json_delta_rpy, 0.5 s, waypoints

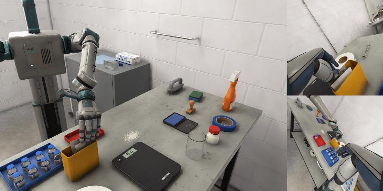R 489 -250 324, 0 0 -100, 71 70 0, 93, tips 15 -10 122, 21 103 119, 4 105 123, -13 105 119, -28 101 98. L 813 48 143, 35 -22 -91, -92 8 -37, 3, tips 16 -40 120, 21 -60 122, 3 -56 122, -12 -55 118, -28 -60 108. Camera 1396 -60 591, -77 45 -45, 50 87 2

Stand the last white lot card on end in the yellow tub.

{"right": {"position": {"x": -0.3, "y": -0.2, "z": 0.0}, "thumb": {"thumb_x": -0.1, "thumb_y": 0.0, "thumb_z": 0.0}}, "left": {"position": {"x": -18.9, "y": -6.7, "z": 20.0}, "rotation": {"roll": 2.7, "pitch": 8.9, "yaw": 3.3}, "grip": 0.38, "thumb": {"thumb_x": -0.8, "thumb_y": 18.5, "thumb_z": 1.0}, "index": {"index_x": 0.0, "index_y": -12.9, "index_z": 1.4}, "middle": {"middle_x": 0.9, "middle_y": -16.4, "middle_z": 0.0}, "ring": {"ring_x": 0.0, "ring_y": -18.6, "ring_z": 2.0}, "little": {"little_x": 0.8, "little_y": -15.0, "little_z": 0.1}}}
